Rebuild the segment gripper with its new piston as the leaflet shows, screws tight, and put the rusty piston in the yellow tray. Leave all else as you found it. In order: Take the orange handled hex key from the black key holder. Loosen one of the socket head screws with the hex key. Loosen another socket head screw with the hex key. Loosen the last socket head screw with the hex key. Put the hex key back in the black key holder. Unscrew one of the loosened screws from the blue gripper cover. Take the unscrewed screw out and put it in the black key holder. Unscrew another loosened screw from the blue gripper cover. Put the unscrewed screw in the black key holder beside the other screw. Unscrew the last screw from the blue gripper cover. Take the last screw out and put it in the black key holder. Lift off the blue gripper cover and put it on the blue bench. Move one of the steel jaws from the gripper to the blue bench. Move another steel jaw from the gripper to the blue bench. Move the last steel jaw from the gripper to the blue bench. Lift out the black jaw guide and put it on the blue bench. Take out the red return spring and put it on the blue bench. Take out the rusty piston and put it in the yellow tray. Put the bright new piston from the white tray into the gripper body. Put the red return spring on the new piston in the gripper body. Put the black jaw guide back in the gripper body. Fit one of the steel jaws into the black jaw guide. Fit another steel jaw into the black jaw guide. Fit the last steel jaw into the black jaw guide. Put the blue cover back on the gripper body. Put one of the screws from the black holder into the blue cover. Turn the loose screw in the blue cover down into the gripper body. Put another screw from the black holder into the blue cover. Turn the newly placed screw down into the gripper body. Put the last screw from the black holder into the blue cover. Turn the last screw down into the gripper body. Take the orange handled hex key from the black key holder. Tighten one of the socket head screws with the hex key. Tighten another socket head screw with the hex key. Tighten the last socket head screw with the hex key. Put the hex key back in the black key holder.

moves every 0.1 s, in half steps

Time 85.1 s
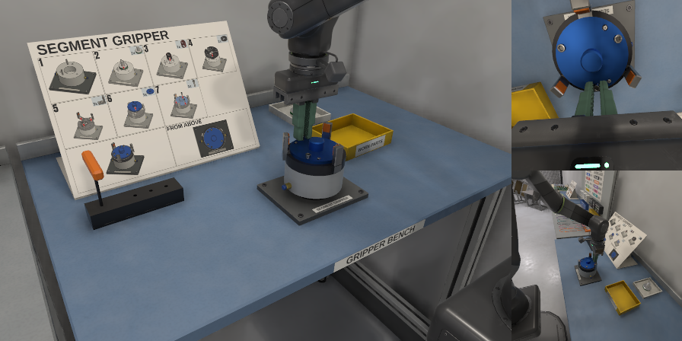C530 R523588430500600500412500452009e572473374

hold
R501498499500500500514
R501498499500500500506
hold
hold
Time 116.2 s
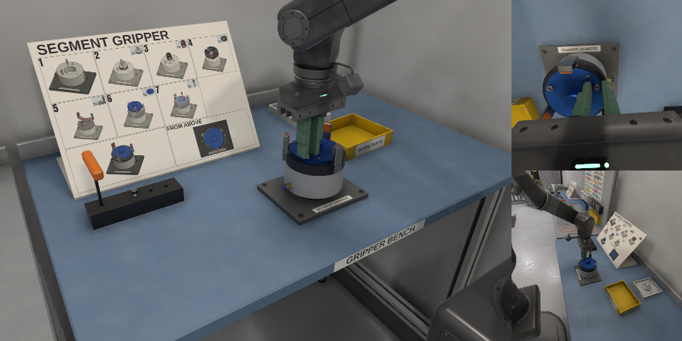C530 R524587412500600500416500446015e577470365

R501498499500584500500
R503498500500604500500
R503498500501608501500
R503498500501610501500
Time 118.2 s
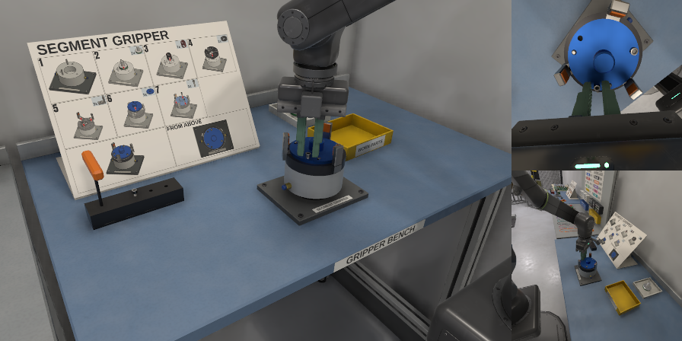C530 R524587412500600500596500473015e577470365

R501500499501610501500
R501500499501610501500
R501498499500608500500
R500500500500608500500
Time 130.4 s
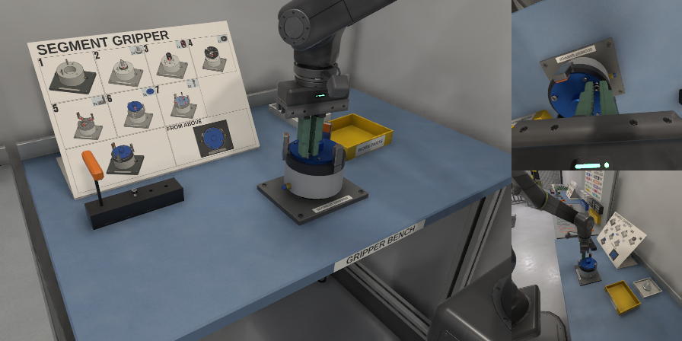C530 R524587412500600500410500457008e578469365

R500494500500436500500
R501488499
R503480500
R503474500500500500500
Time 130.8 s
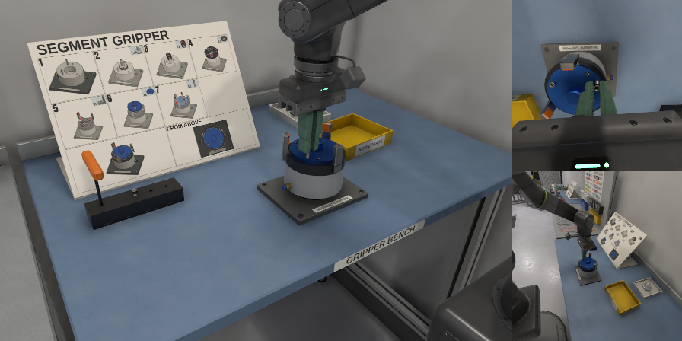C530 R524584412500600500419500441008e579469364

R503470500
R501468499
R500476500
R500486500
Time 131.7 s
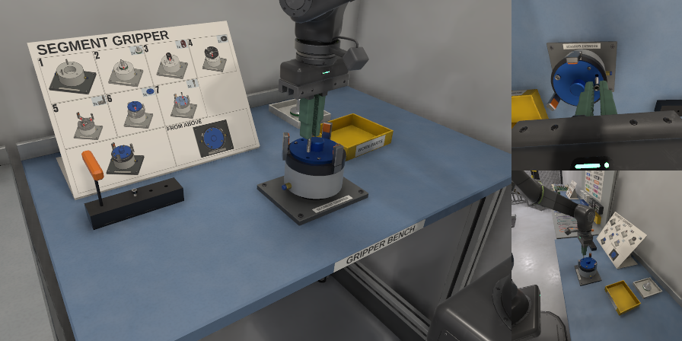C530 R524578412500600500419500441008e583468362

R473474496500524500500
R445476497500538500500
R421486499500548500500
R405498501500556500500
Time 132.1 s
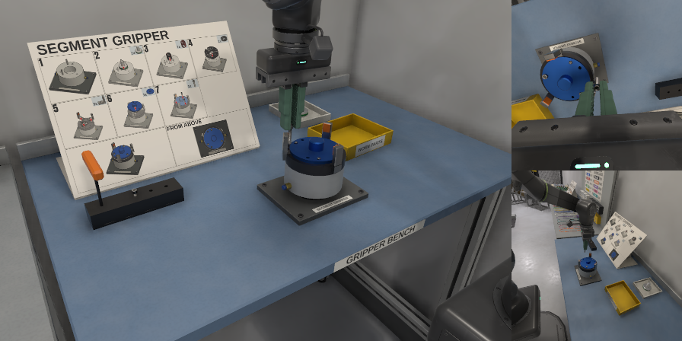C530 R516574411500600500409500459008e577469363

R401504503499560501500
R401512500500562503500
R402516498501562501500
R402522498501562501500
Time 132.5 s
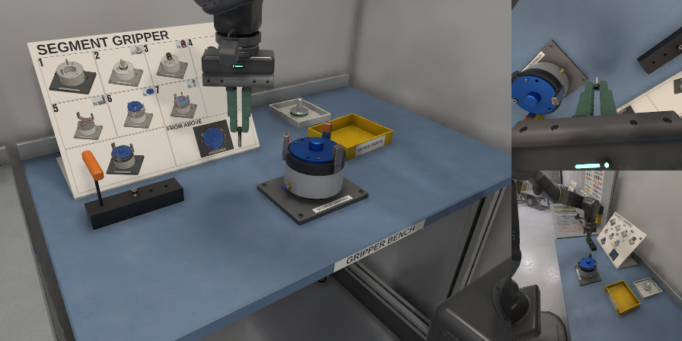C530 R491576412500600500400500508008e561476367

R402526498499562501500
R402530498499562501500
R401534497501562501500
R404540497501562501500
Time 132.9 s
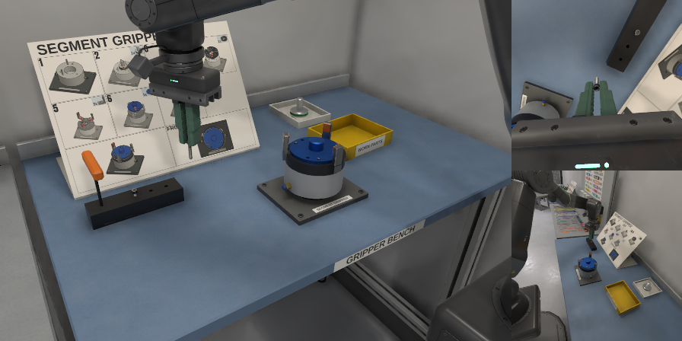C530 R469583411501600500415501552008e543488370

R409546497500562503500
R428548498500554503500
R449546501500544503500
R476538502500528503500
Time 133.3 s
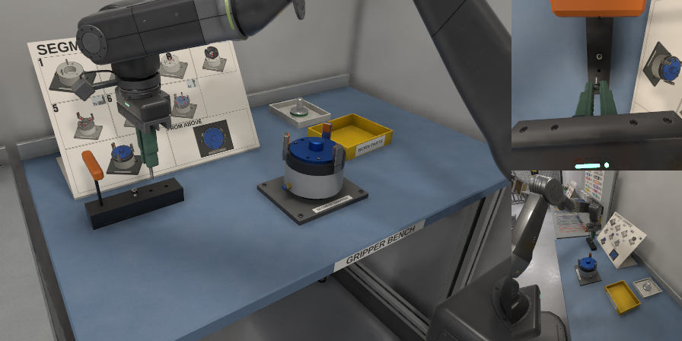C530 R454592411500600500439500579008e530500372

R494530500500512500500
R503514500
R503504500
hold
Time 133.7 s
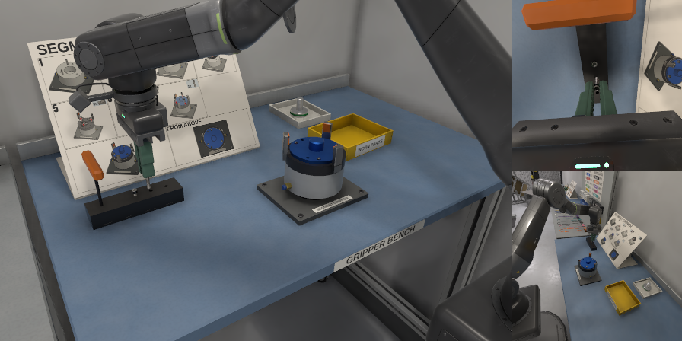C530 R452598411500600500446500584008e528503372

hold
hold
hold
R504496498
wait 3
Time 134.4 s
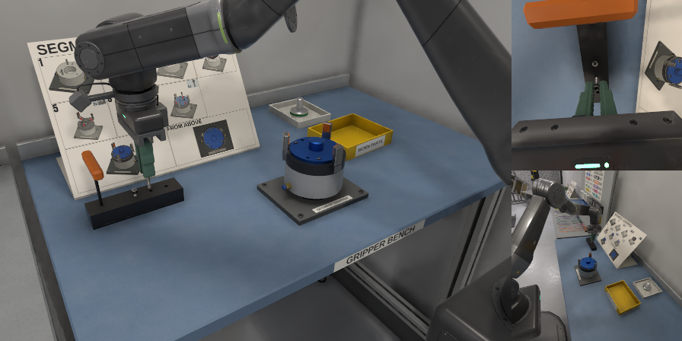C530 R452597411500600500446500584008e528503372

R506504500
R507508501
R507510501
R504510501
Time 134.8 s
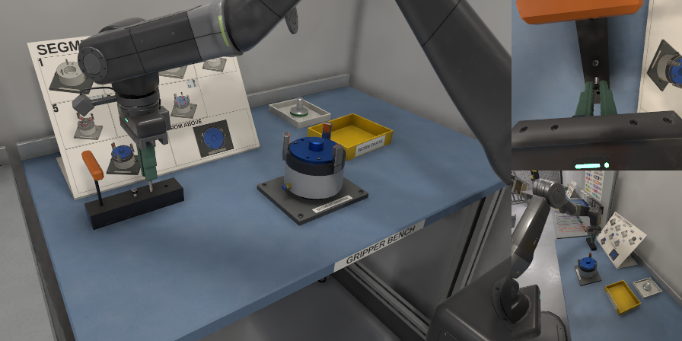C530 R453599411500600500446500584008e528503372

R503506500
hold
hold
R503508500
R501520501
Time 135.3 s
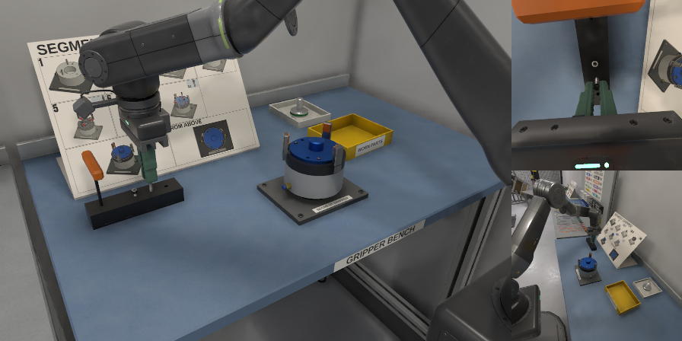C530 R453600411500600500446500584008e527503372

R500522500
R500516500
R503508500
hold
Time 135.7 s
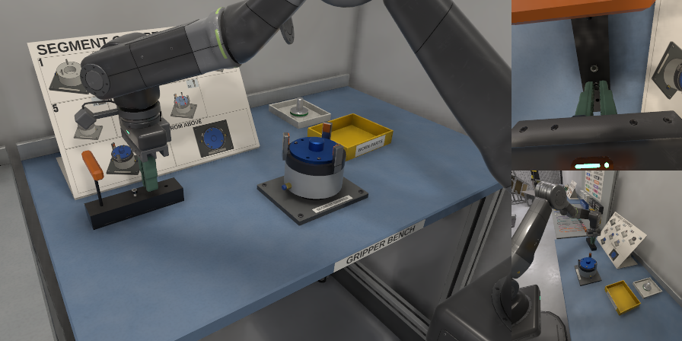C530 R452605411500600500446500584008e526505373

hold
R503500500500500500514
R503500500500500500511
hold
hold
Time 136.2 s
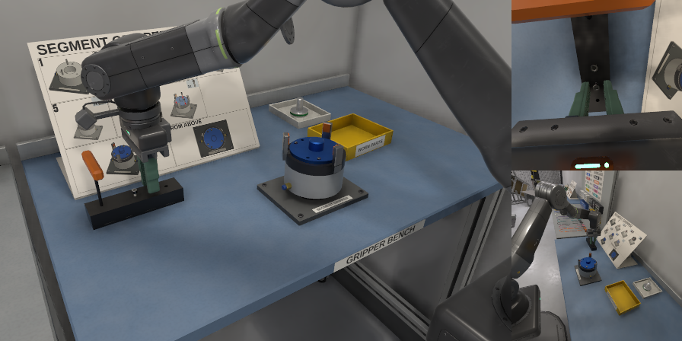C530 R452605411500600500446500584022e526505373

R503494500501502501500
R506476500501512501500
R513458498500528500500
R533448501499558501500
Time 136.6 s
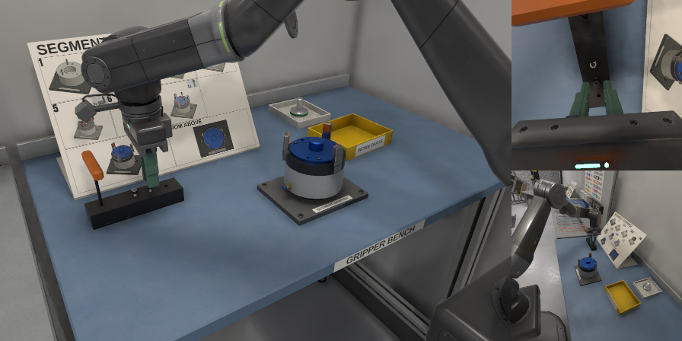C530 R453601411500600500455500589019e528503372

R555446503500584500500
R572450508500600500500
R581456508500606500500
R582460509500610500500
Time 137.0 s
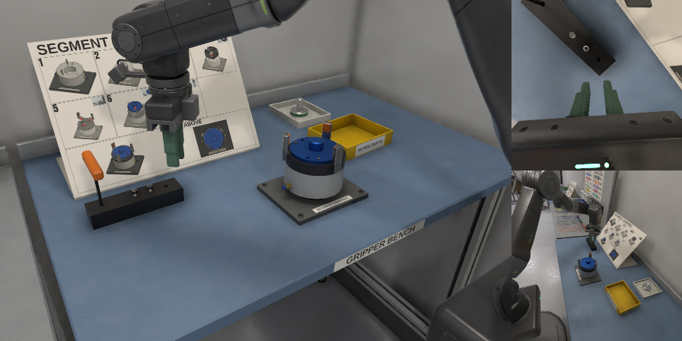C530 R467591413500600500523500597019e540491372

R581464508500610500500
R584466508500610500500
R587468508500610500500
R587472510500610500500
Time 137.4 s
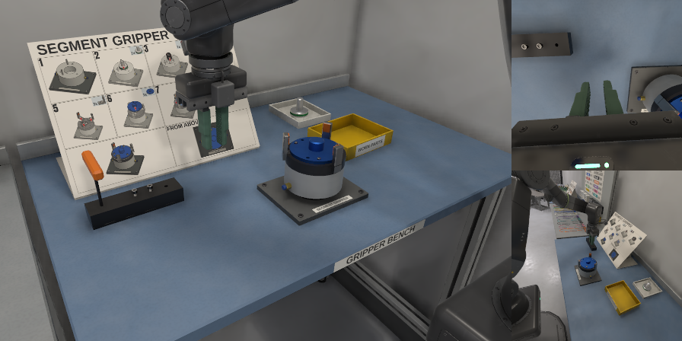C530 R482584415500600501582500558019e554481370

R587476510499608499500
R587478510499608499500
R588478509500610500500
R589480508500610500500
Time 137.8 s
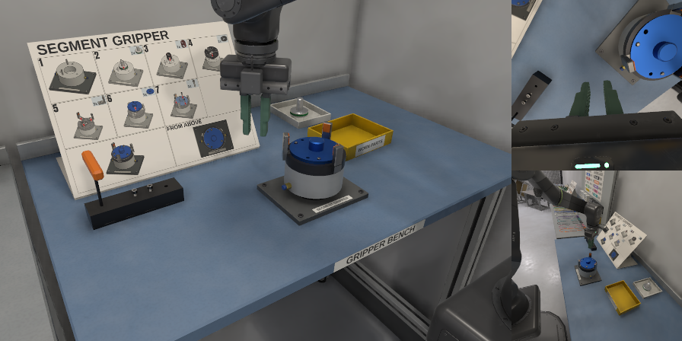C530 R503579417500600500596500471019e567474369

R591480506500610500500
R591486509500610500500
R589490513500610500500
R587498513500608500500
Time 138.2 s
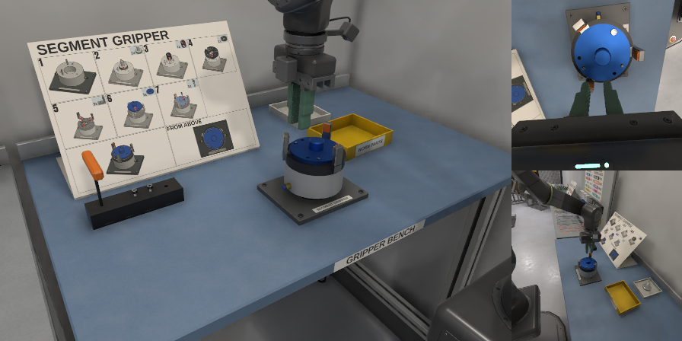C530 R522576420500600500544500410019e580469366

R584506510500608500500
R575522505500602500500
R559534501501592499500
R534538499500564497500
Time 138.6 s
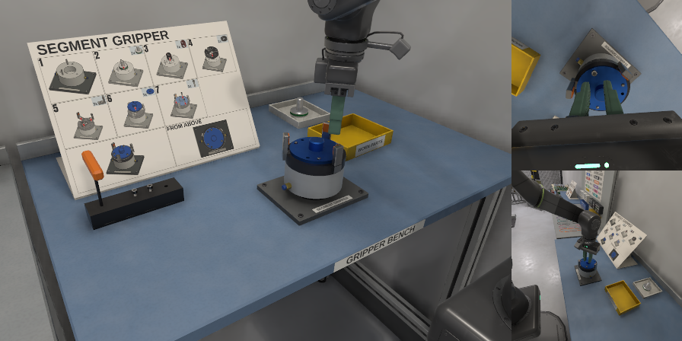C530 R538581421499600500470500405019e587467365

R514534500499536499500
R503522500500516500500
hold
hold
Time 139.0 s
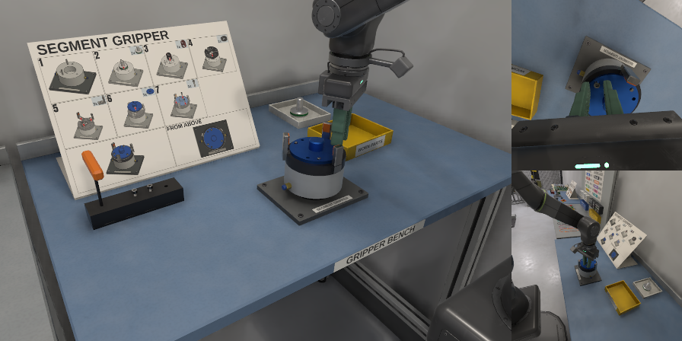C530 R539586421500600500454500411019e585468366

hold
hold
hold
R500500500
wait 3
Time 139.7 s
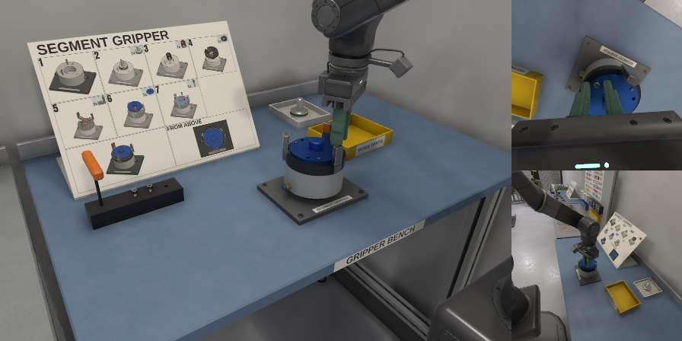C530 R539586421500600500455500411019e585468366

R500506500
R500512500
R501514499
R503510500
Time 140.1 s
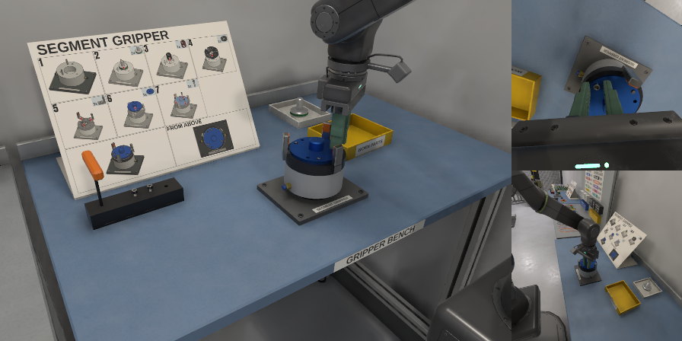C530 R539588421500600500455500411019e583468367

R503506500
hold
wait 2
R501498499500500500480
hold
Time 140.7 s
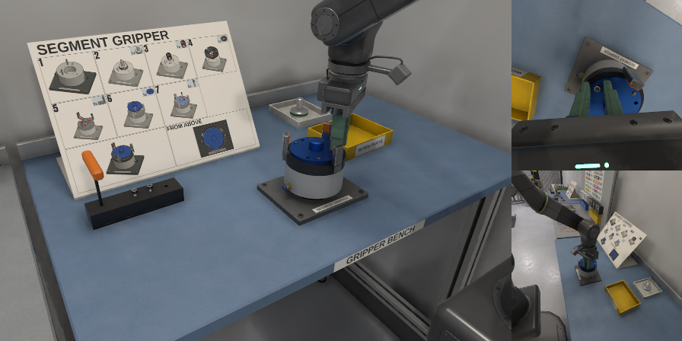C530 R539588421500600500455500411019e583468368

hold
hold
hold
hold
R501498501500476500500
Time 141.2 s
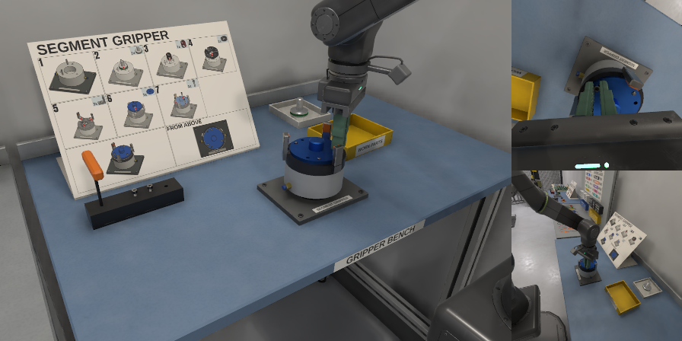C530 R539588421500600500455500411008e583468368

R501498501500432500500
R501498501500402500500
R500500500500392500500
R500500500500392500500
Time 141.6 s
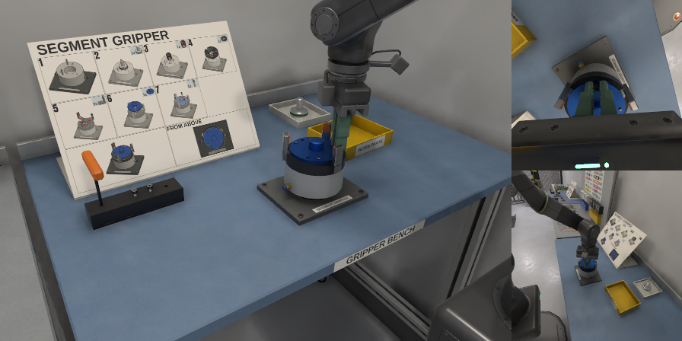C530 R539588421500600500515500401008e583468368

R500500500500392500500
R500500500500392500500
R500500500500390500500
R500500500500390500500
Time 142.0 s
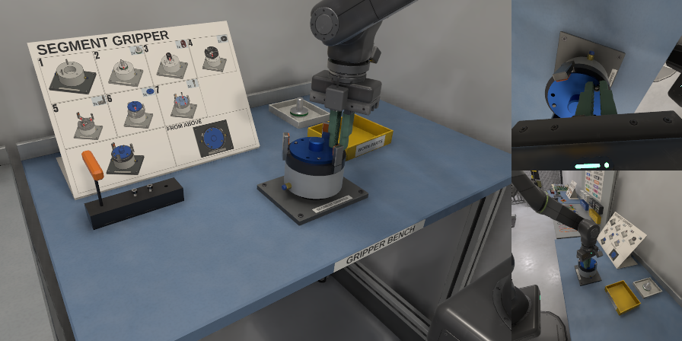C530 R539588421500600500588500452008e583468368

R500500500500392500500
R500500500500392500500
R500500500500392500500
R500500500500392500500
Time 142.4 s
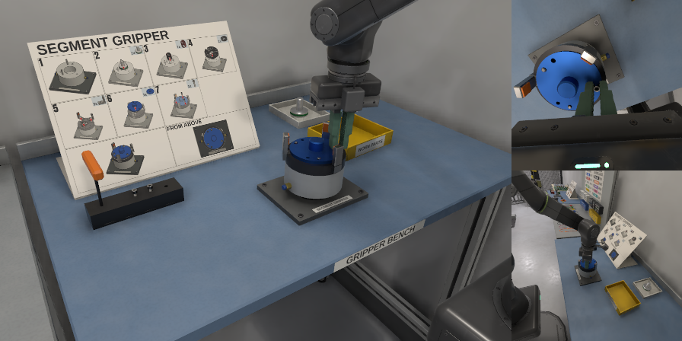C530 R539588421500600500596500530008e583468368

R500500500500392500500
R500500500500392500500
R500500500500392500500
R500500500500390500500
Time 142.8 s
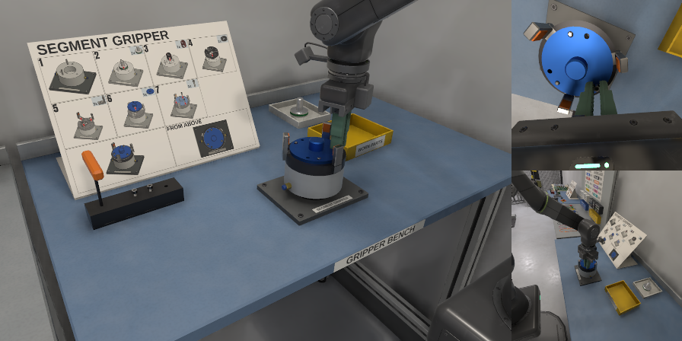C530 R539588421500600500554500584008e583468368

R500500500500390500500
R500500500500392500500
R500500500500392500500
R500500500500392500500
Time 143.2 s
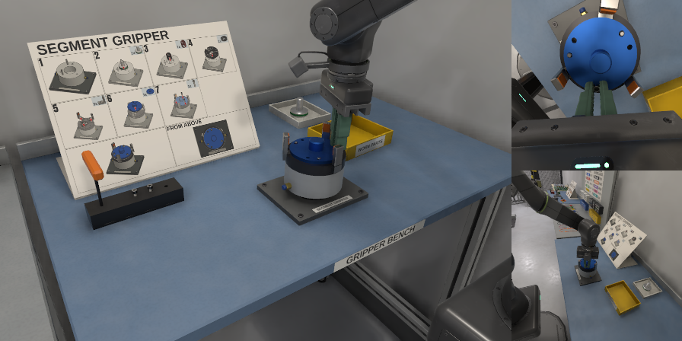C530 R539588421500600500466500594008e583469368

R500500500500392500500
R500500500501392501500
R500500500501392501500
R500500500500392500500
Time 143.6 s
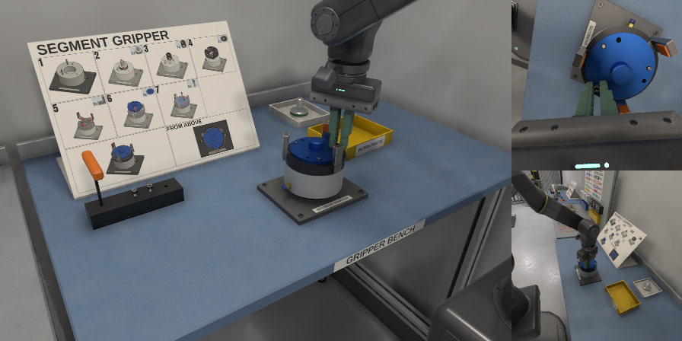C530 R539588421500600500409500541008e583468368

R500500500500390500500
R500500500500390500500
R500500500500392500500
R500500500500416500500
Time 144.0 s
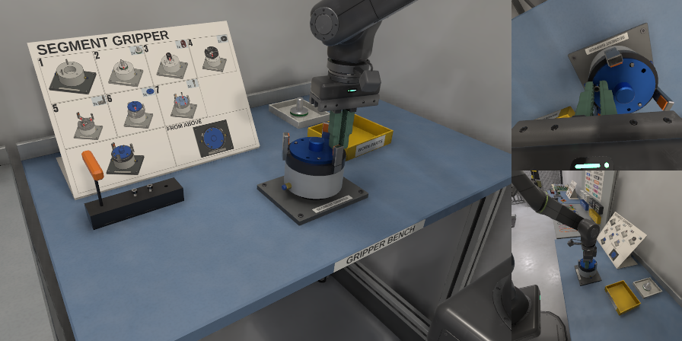C530 R539588421500600500407500464008e583468368

R500500500499458501500
hold
hold
hold
R500500500501500501514
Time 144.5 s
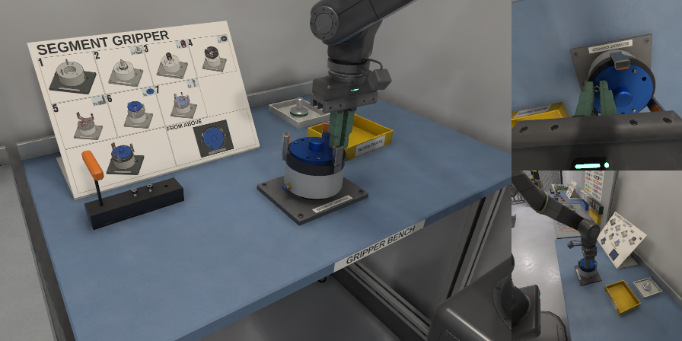C530 R539588421500600499411500454008e583468368

R500500500501500501506
hold
hold
hold
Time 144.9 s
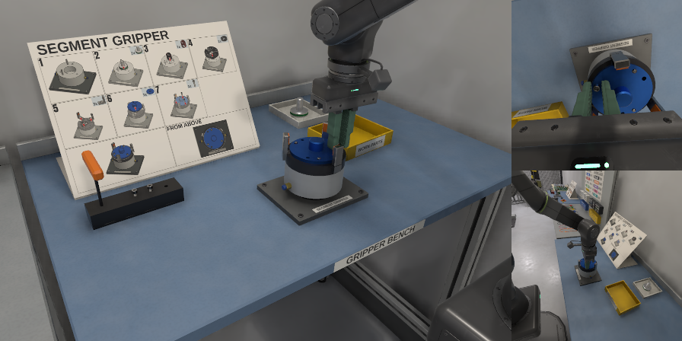C530 R539588421500600500411500454014e583468368

hold
R503498500500524500500
R503496500500568500500
R503496500500598500500
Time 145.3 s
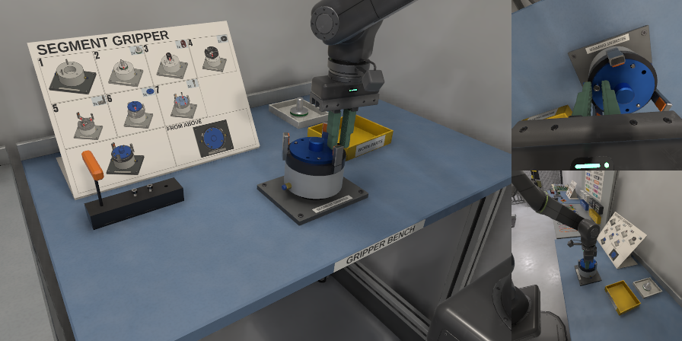C530 R539588421500600500403500475014e583468368

R501496499500608500500
R500498500500608500500
R500500500500608500500
R501500499500608500500
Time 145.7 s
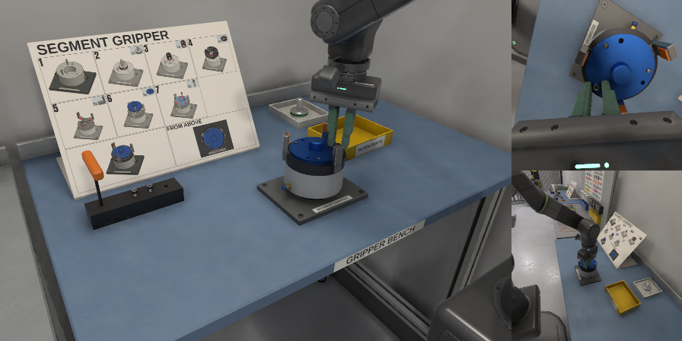C530 R539588422500600500415500553014e583468368

R501498499500608500500
R503498500500608500500
R501500501500608500500
R500500500500608500500
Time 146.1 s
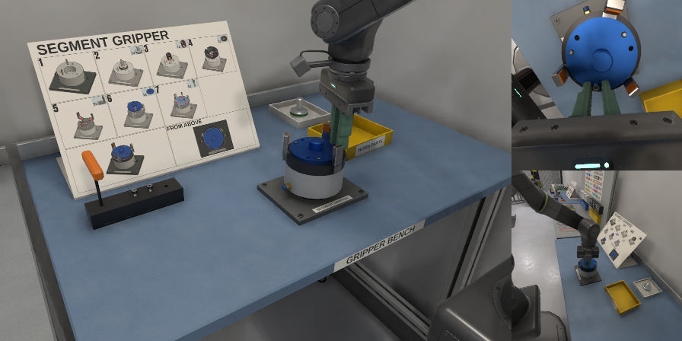C530 R539588422500600500479500598014e583468368

R500498500500608500500
R501498499500610500500
R501498499500610500500
R501500499499608501500
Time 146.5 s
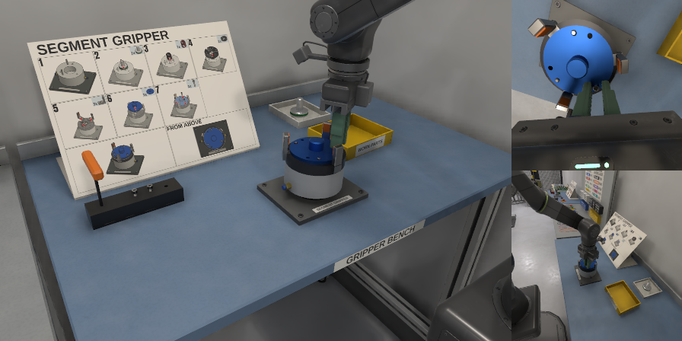C530 R539588422500600500557499582014e583468368

R500500500500608503500
R501500499500608500500
R501500499500608500500
R501500499500608500500
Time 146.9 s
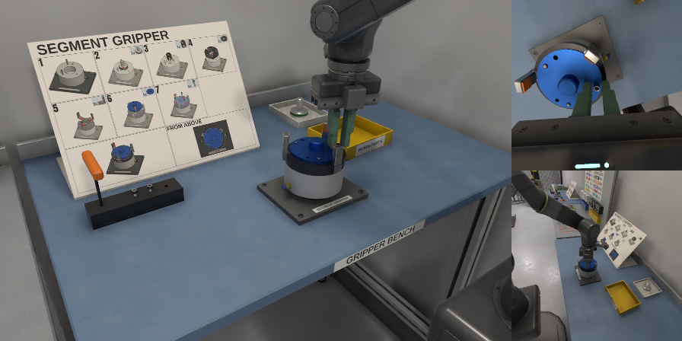C530 R539588422500600500596500526014e583468368

R501498499500608500500
R501498499500608500500
R503500500500608500500
R503500500500608500500
